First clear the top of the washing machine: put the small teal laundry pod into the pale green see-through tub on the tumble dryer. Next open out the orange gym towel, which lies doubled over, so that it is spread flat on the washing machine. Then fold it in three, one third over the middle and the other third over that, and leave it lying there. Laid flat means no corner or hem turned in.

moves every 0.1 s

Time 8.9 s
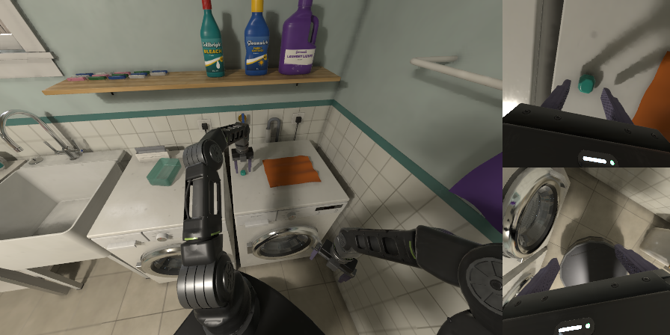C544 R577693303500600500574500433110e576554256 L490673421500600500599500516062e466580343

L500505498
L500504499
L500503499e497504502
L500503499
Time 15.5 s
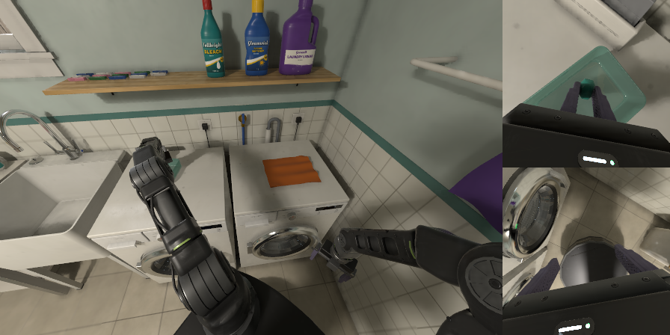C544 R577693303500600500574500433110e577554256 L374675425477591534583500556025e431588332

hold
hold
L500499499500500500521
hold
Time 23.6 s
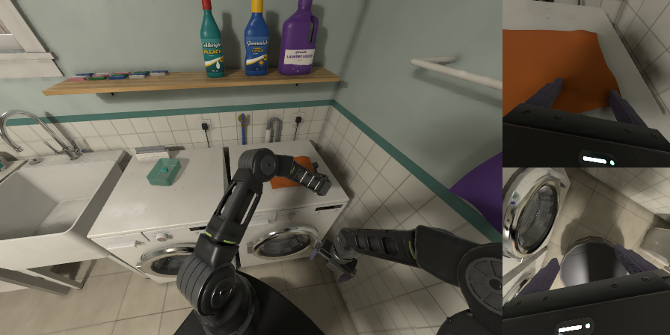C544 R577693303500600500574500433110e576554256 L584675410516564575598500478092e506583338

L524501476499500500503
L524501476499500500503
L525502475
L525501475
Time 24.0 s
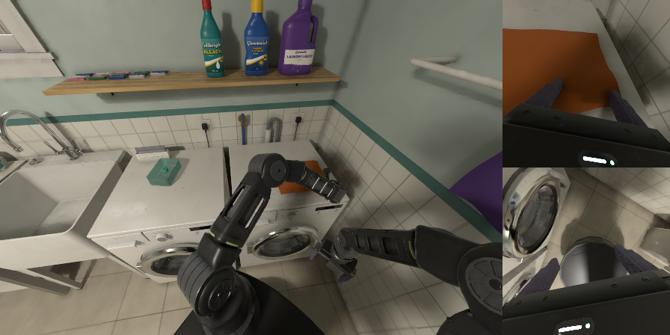C544 R577693303500600500574500433110e576554256 L594675401516564575598500479092e513585335

L525501475
L524501475
L523500476
L519493481
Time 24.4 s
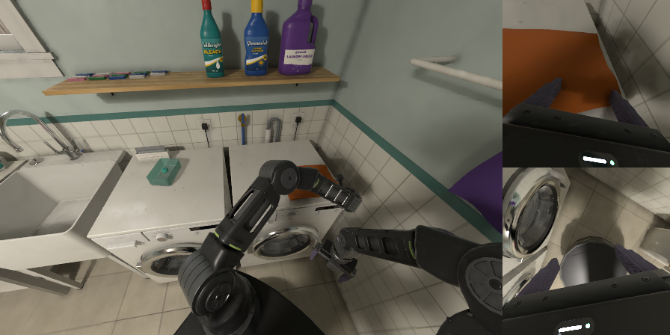C544 R577693303500600500574500433110e576554256 L604674391516564575598500478095e520587331

L513485489
L508482506501502501503
L505484523503504502500e497505505
L505491535504505502500
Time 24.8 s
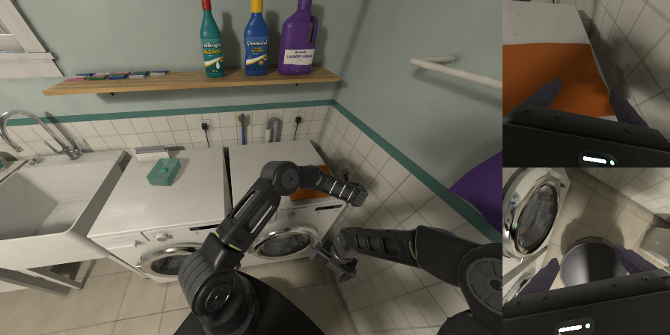C544 R577693303500600500574500433110e576554256 L608668396518563576597503475096e521587330

L506497541505506503504
L507499542505507503500
L506499541505507503500
L505498536505506503500
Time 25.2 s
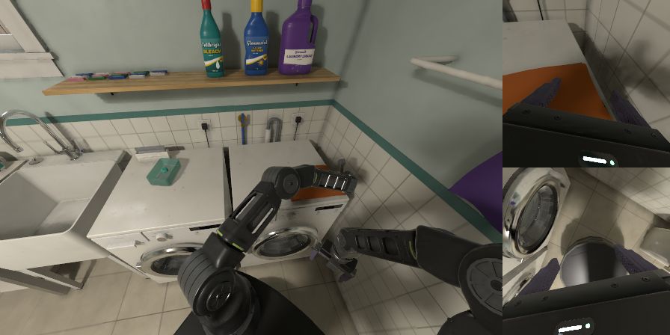C544 R577693303500600500574500433110e575554256 L611668415522559578594510466099e522595332

L504499529504505502500
L502499516
hold
hold
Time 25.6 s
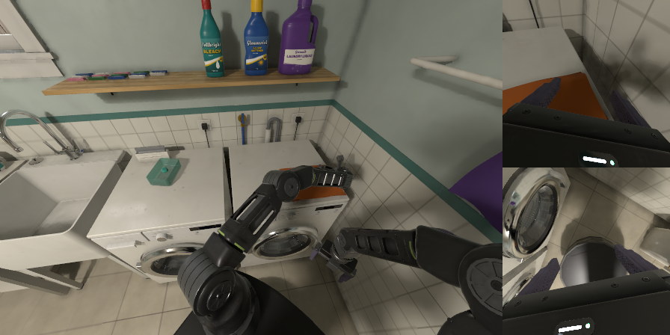C544 R577693303500600500574500433110e575554256 L612668421524557579592512464099e523600333

hold
L499508499
L497516499
L492513499
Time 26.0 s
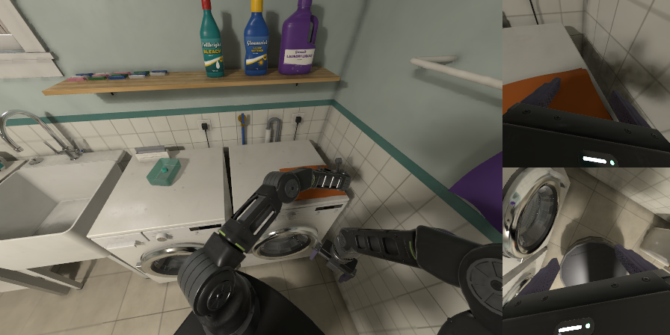C544 R577693303499600500574500433110e575554256 L611672421524557579592512463099e524601333

L489505498
L487500497
L488499496500500500483
L490495495501500502500
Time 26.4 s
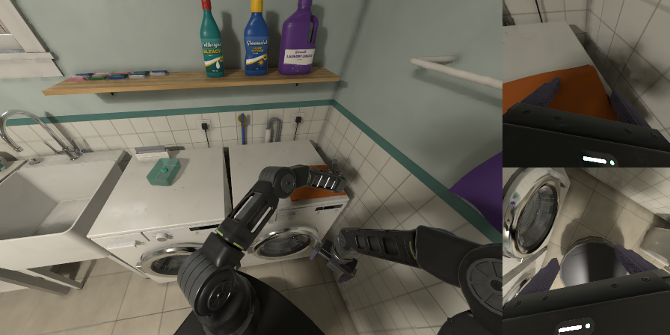C544 R577693303500600500574500433110e576554256 L606673420524557579592512463099e520597335

L493492494502499504467
L496491494501499504500
L497490494501500504460
L496490494502500504500
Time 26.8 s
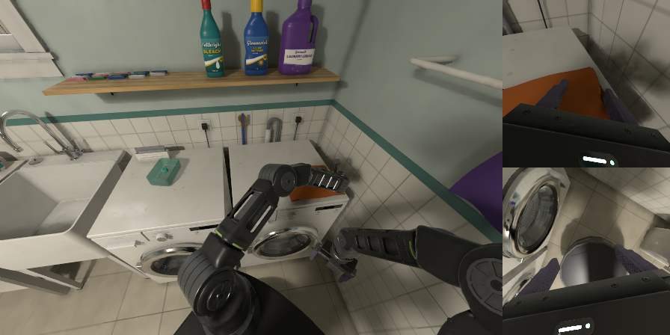C544 R577693303499600500574500433110e575554256 L604669417520556580591519464067e520594334

L497492494502500504461
L500497495
L502503495500500501462e503506501
L504508495e504511502
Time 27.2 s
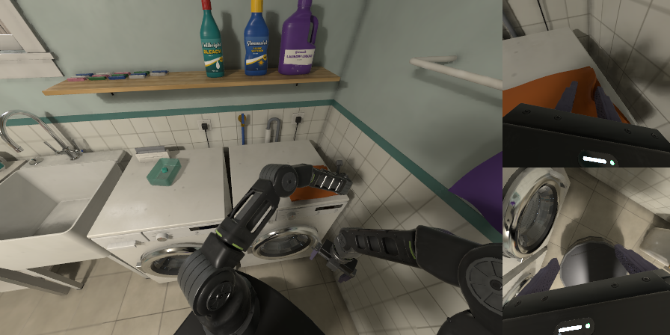C544 R577693303500600500574500433110e575554256 L605669415518556581591522464031e521593333

L506510496500500501464e508513499
L508509495
L507507496500500500500
L503504497
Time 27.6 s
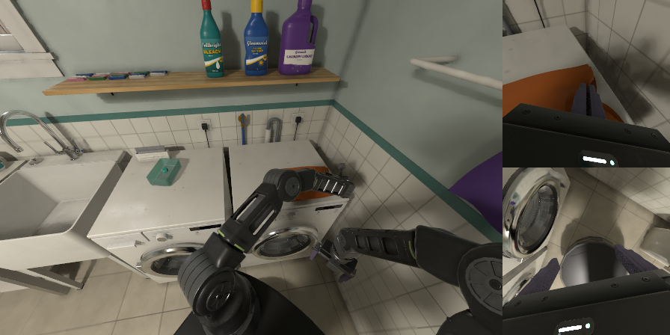C544 R577693303500600500574500433110e575554256 L608672414518555581591523465004e524598332

hold
hold
hold
L496491499494497496500
L492480498489495492500
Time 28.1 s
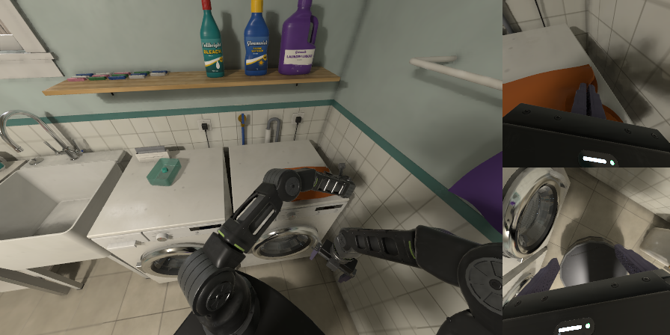C544 R577693303499600500574500433110e575554256 L608670414518557580592519466003e523596333

L488473499487494489500
L486471499488493488500
L486475498489493487500
L486481497490493486500
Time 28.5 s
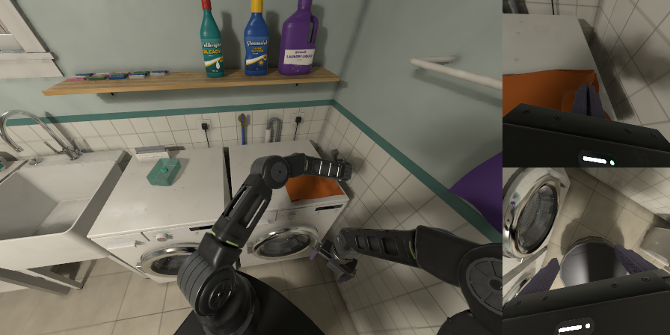C544 R577693303499600500574500433110e576554256 L602659413522567571596497473003e513586336

L485485498491492485500
L484487498492492485500
L484490497494492485500
L483494497495491485500
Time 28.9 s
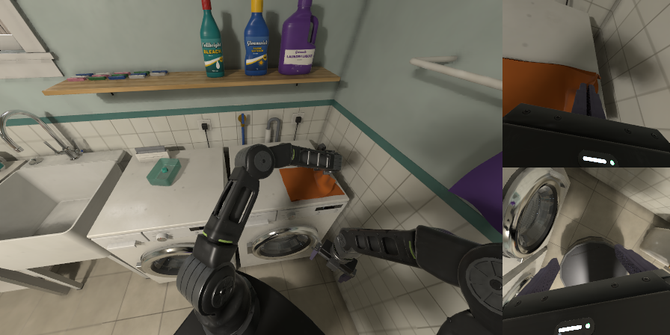C544 R577693303499600500574500433110e576554256 L596654413529569566595473487003e502579337

L482498497497491485500e477489502
L481501496499490484500
L481503496501490484500
L481505496501490485500
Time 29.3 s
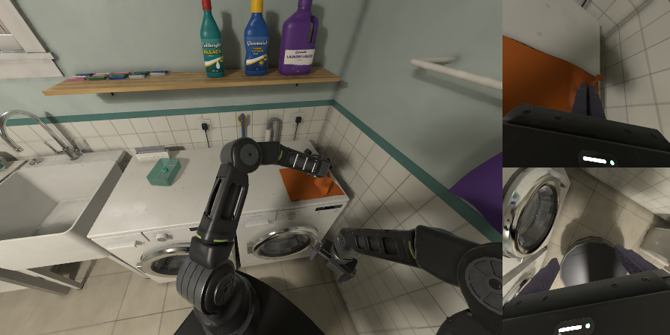C544 R577693303499600500574500433110e576554256 L588654411535563569587451501003e493574337

L480506497500489485500
L480507496500490485500
L476511495500493489500
L470515494500497495500e477506507
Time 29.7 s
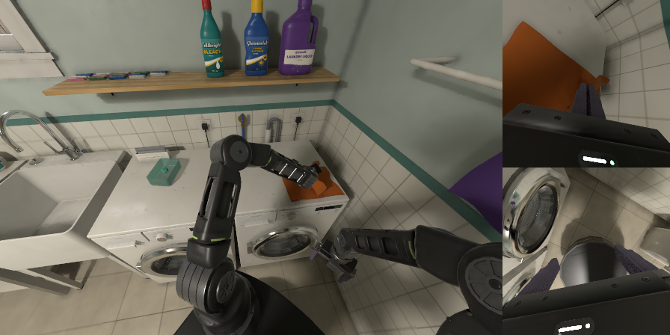C544 R577693303499600500574500433110e576554256 L580658410537556574576435511003e486573338

L465518493500499498500e468511511
L461518494e461515512
L459512493499501499500e455513507
L457507492498502500500e450508500
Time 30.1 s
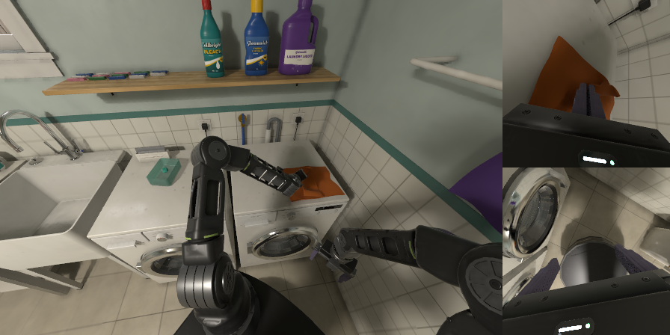C544 R577693303499600500574500433110e576554256 L562666407538555574573433512003e469578342

L456503492498502500500e449508495
L456502493498502499500e449509491
L456502493498502499500e449509487
L456502493498502500500e450511483
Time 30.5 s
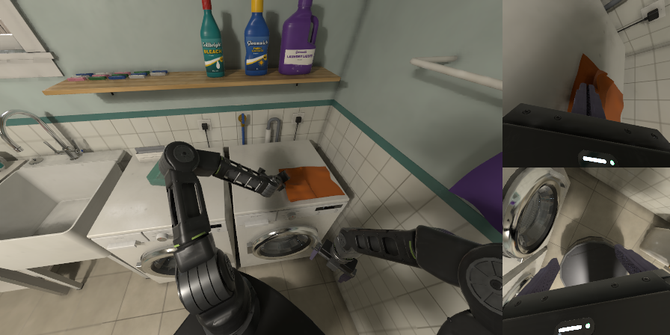C544 R577693303499600500574500433110e576554256 L542667404541558571573433512003e447581338

L456502493498501500500e450512479
L456502493498501500500e453513475
L455501493498502500500e456510470
L455502493498502501500e461507467
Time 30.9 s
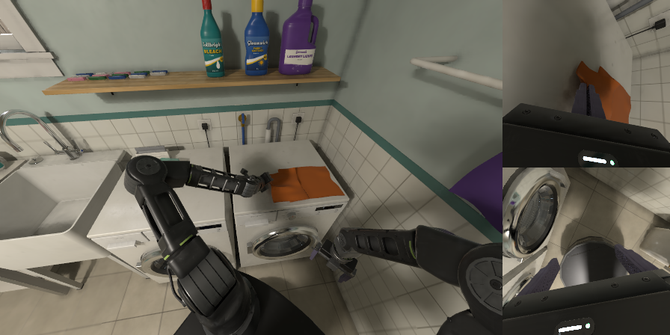C544 R577693303500600500574500433110e576554256 L523668401542560568574434512003e426585326

L455501493497502502500e470499466
L456501493497502502500e482485465
L455501492497502502500e493475466
L455502492497502503500
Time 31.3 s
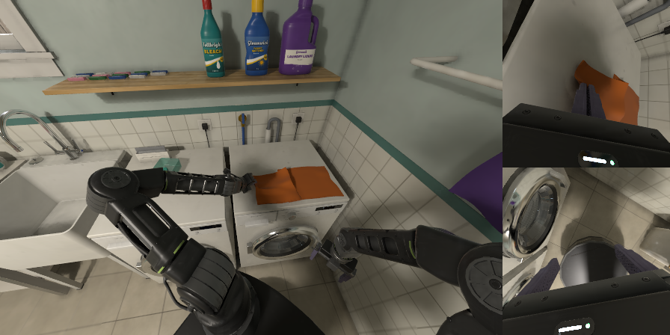C544 R577693303500600500574500433110e576554256 L503669398542564564577437513003e417580311

L457502492497502503500
L459502493497502503500
L464501494498501504500
L469501494498500505500
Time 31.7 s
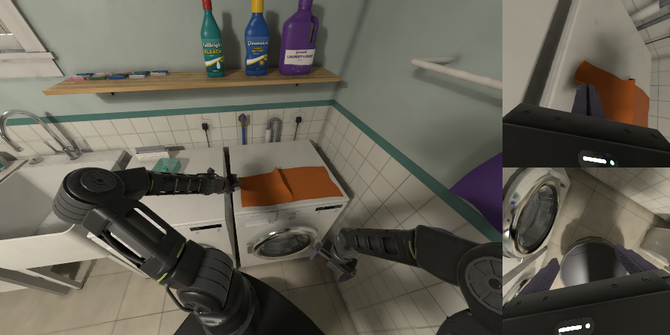C544 R577693303500600500574500433110e576554256 L485670395541569560580441513003e420569301

L472502494499500506500
L476502495499500505500
L485500497
L495499498500500502500
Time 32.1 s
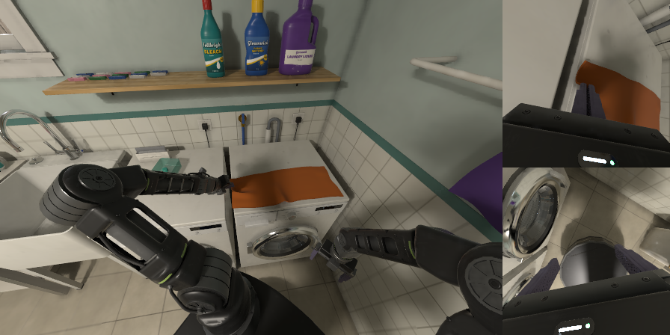C544 R577693303500600500574500433110e576554256 L475671394537572559583446514003e423564297

hold
L501499499
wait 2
L500499499500500500517
hold
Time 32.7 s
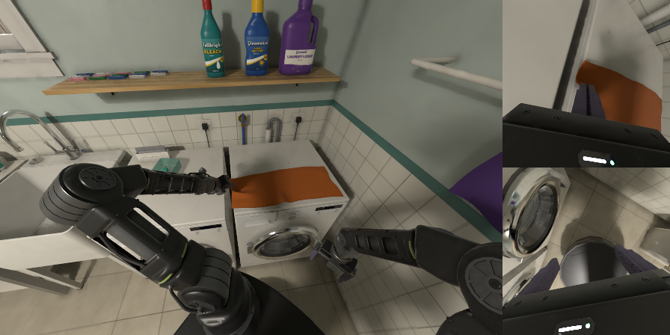C544 R577693303500600500574500433110e576554256 L475671394536572559584447513003e423564298

hold
hold
hold
hold
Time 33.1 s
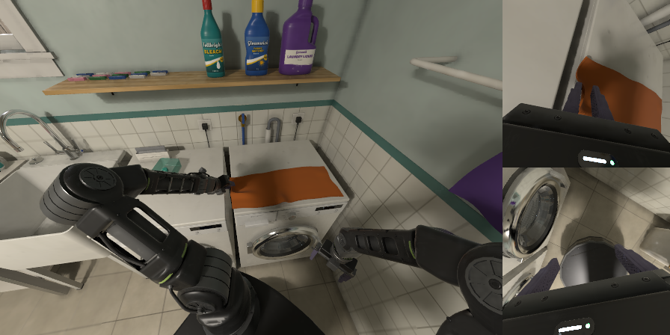C544 R577693303500600500574500433110e576554256 L475671394536572559584447513020e423564298

L499498499501499502503
L494497500501499508500
L490497500502499514503
L490496501502499516500
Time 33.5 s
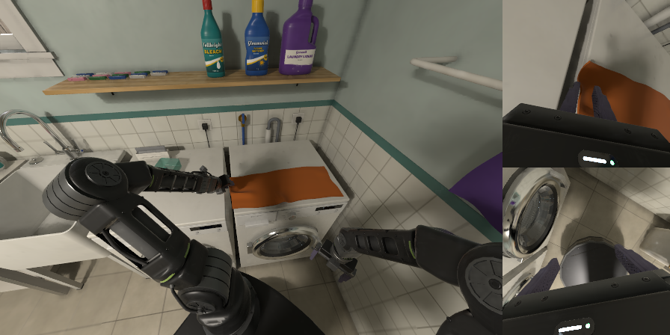C544 R577693303500600500574500433110e576554256 L473670394527575561589457514026e428560298

L489495501501499516503
L489494502500500516500
L489492503499500516503e542480507
L491490505498499512500e533486504
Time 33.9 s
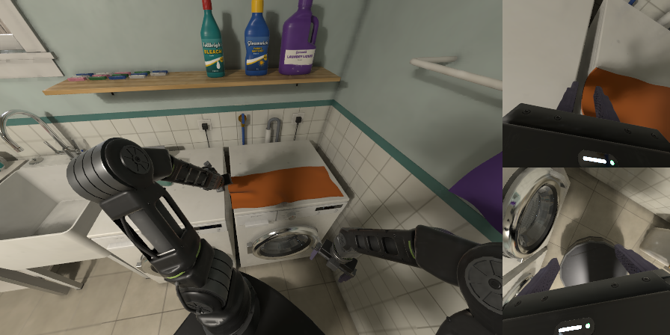C544 R577693303500600500574500433110e576554256 L468668396508579561597480514032e444551301

L493488506497499509500e523491501
L494488505496499508500e515495500
L495487505495500508504e506498501
L494486507492500511500e494504505
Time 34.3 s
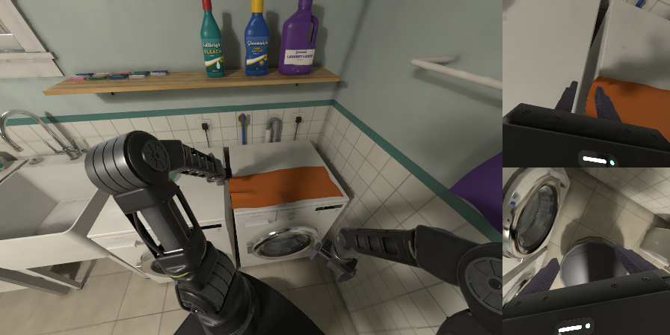C544 R577693303500600500574500433110e576554256 L465663399497583556599493516036e451548301

L494488507491502510514e485509509
L497495505492506505500
L499500504493510501521
L500503505493511498500
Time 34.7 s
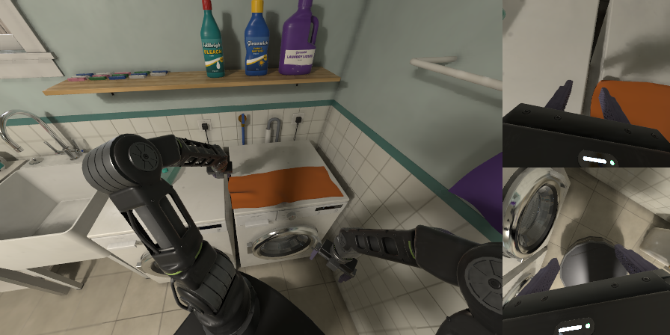C544 R577693303500600500574500433110e576554256 L463661402493589546600504507059e444553305

L500505505493512498521
L501505505494512498500
L501504503496509498500
hold
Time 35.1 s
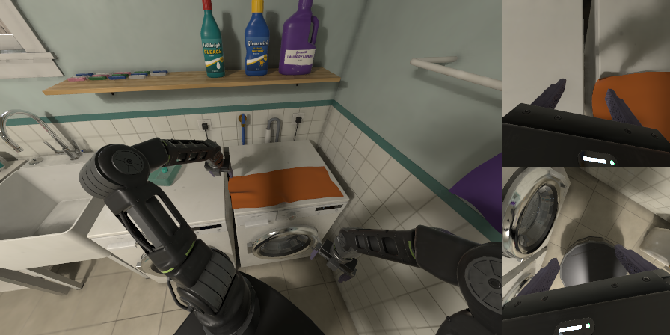C544 R577693303500600500574500433110e576555256 L463663404503593538600500491080e433561309

L500499499500501500500
hold
hold
R494488507503497499500 L512502500
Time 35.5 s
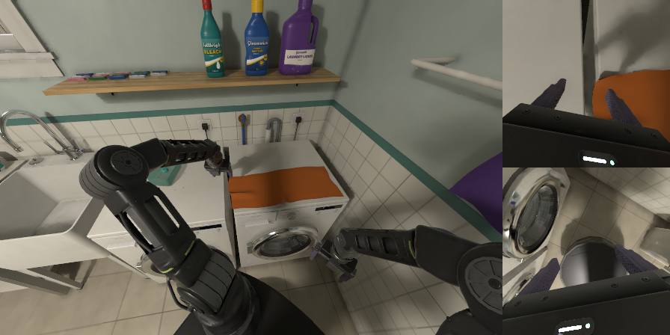C544 R577693303500600500574500433110e576554256 L463663404504593537599500490080e432562309

R488476516506493499500 L525506501501500500500
R484467522509490499500 L533509501
R481462526510488498500 L537510501502500500500e506509518
R479459529511488497500 L537509501
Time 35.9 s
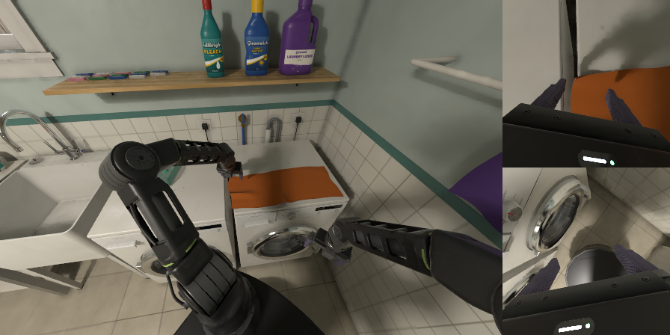C544 R570680312501599512583506445110e573549248 L477667406504592539599500490080e435564316

R478458529511488498497 L533510501502500499500
R477459529511488498500 L524512499
R477462530511487498496 L514514497
R473467532511487498500 L506514497
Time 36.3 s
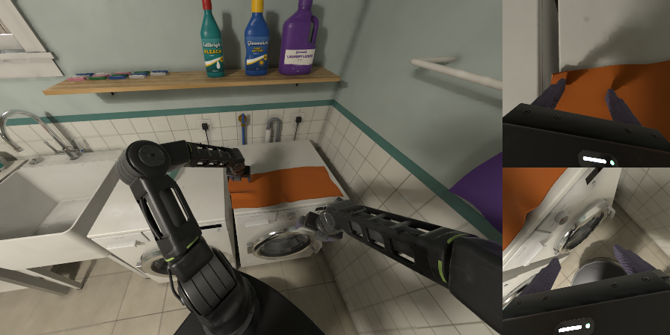C544 R559660328500595531593511466106e570545240 L488674406504591540599500490080e438568322

R469473534512487498500 L502511499
R464483535512487498500 L499506499
R461491535512487498500 L500502500
R460498535512487498500 L499501503
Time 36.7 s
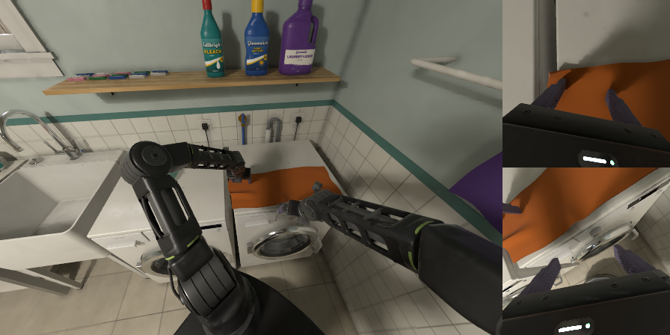C544 R543654344496588546598512487106e565546244 L488677406504591540599500490080e438570324

R459503535511487498497 L499500506
R459505535511487498500 L499500507
R459504534512488498500 L498500508
R458504534512488498500 L498500508
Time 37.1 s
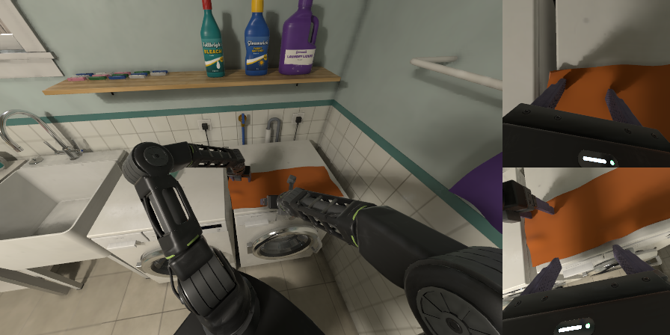C544 R524656359488580559599509508103e555550254 L487677410504591540599500490080e437572326

R458504534512488498500 L498500507
R459505534512488498500 L499497504
R459505532512488498500 L500493501500500500506
R458508526511488498500 L498487499
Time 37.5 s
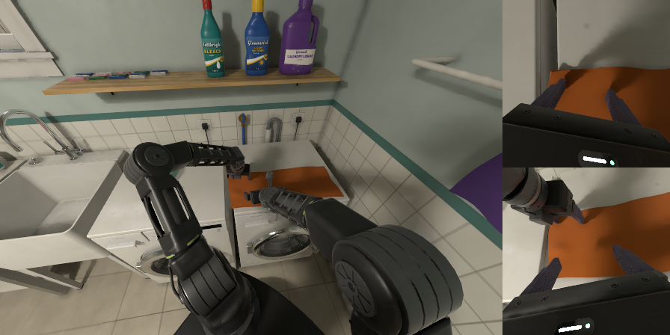C544 R505659374479570568596502527103e541557263 L487675411504592540599500490080e438572326

R458512518511488499497 L495483497500501499515e495494491
R459516508511488499500 L490486495500504496500
R461519501511489498500 L485492494499506493519
R468517497509491498500 L485496495499505494500
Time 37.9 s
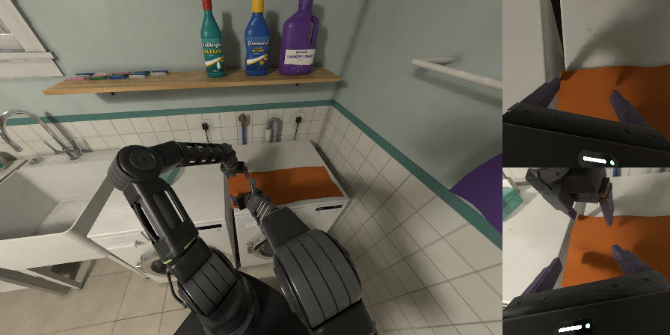C544 R487667377468561573590495544100e523567266 L482670410513591539598493484100e433570320

R476513496507494499500 L487499496
R488508498504497500500 L494500497
R497502499502499500500
hold
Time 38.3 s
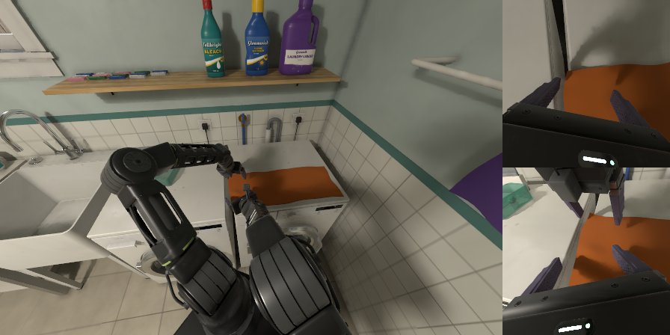C544 R483670377465557574588492547100e515572265 L479671409514591538598492483100e431570318

hold
R501505498 L496504498
R501511498 L493510497501499500500
R501512498 L495512498
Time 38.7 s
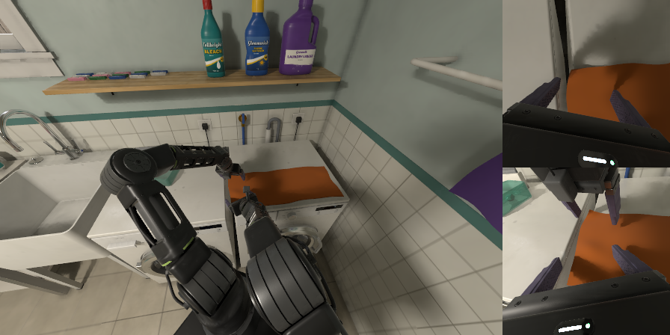C544 R483672377465557574588492547100e514574265 L478673409514591539598492484100e430571318

R502510499 L500510499
R502507499 L502508499
R503506499 L503506499
R505503499 L505502499
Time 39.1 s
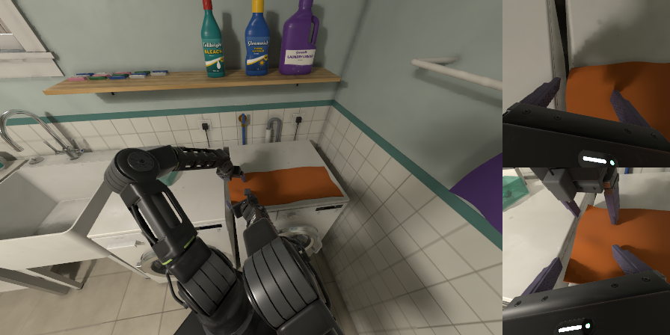C544 R484676377466557575588492547100e512577267 L478677409513591540598493484100e431572320

R507500500 L508502500
R508499500e504499502 L511501500
R509499501e504500503 L513501500
R507499500e503500502 L506500500
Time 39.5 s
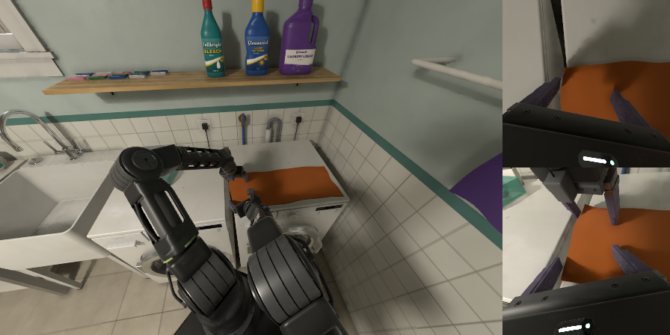C544 R487676377466557575588492547100e514576267 L482677409513591539598493484100e432572321

R503498499500500500497e501499501 L502498499500500499497
R502495498e502497500 L503494499
R504492499500500500493e504495499 L504491500500500500493
R504492499500500499500e503495498 L504490500500500499500
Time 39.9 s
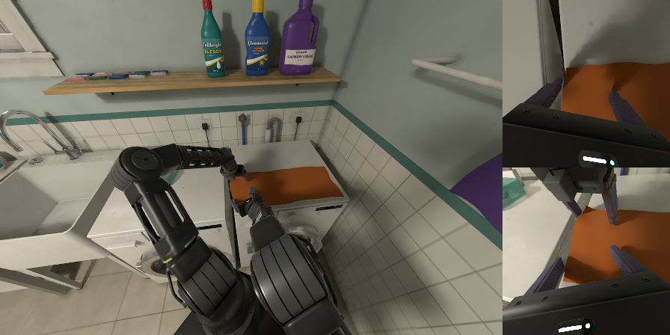C544 R488675377465557574588492547093e515575267 L483676410514591539598492484093e432572322

R504491499501500499491e501495497 L504490500500500498491
R503490498501499498500e499495495 L503491500500500498500
R503490497501500498488e499495494 L503490501500501498488
R504491497501500498500 L504490501500500497500
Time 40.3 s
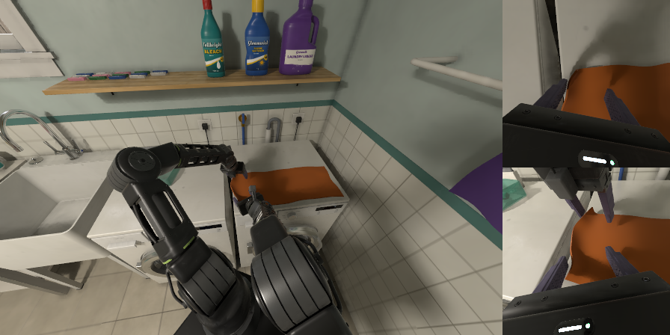C544 R490670377467557575587489547073e515572265 L484671410517591539598488483072e432572320

R504491497502500497483 L503491501499500497483
R504492497502500497500 L503492502499500497500
R502495496502500497479 L502495502500500497479
R501500496502500497500 L500499502500500497500
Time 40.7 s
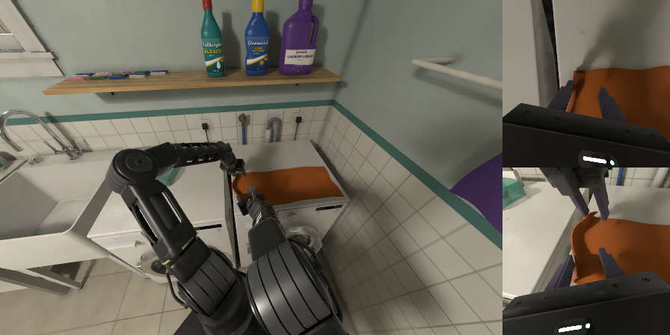C544 R491668376469557577587483547046e514571263 L485669412521590538597484484045e430573320

R498504496501500498478 L497504501500500497478
R496507496 L494508500e492510501
R495508495501500499480 L494509500500500500480e493510502
R493508495 L493508500e495508502
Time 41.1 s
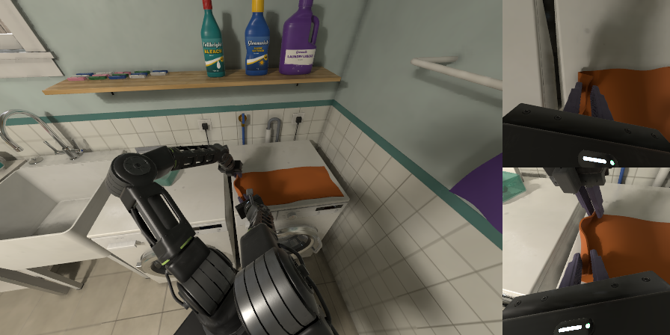C544 R489672374470556577586481547015e510573261 L483673412523590537597482484015e427576321

R492508495500500500481 L492507500500500500481e496506501
R492505495 L491504500
R494504494 L492502500
hold
